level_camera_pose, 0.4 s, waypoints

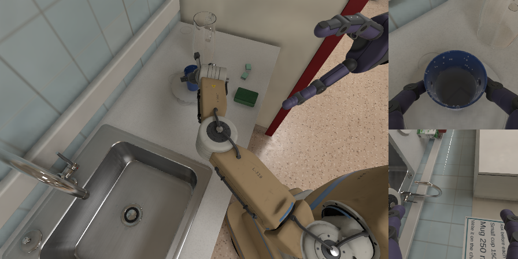R 155 208 208, -92 16 -36, -14 -99 -6, 126, tips 0 -74 146, 0 74 147. L -13 637 631, -27 66 70, 93 -1 36, 63, tips 0 43 146, 0 -37 146. Camera 1636, -1 87 49, 100 1 0
R539552302408516464486401494126t500500500i500500500 L497659408473566570593499536063t500500500i500500500

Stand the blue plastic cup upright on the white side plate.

R539552302408516464485401494126 L497660408473566570593499536049t500485498i500521496
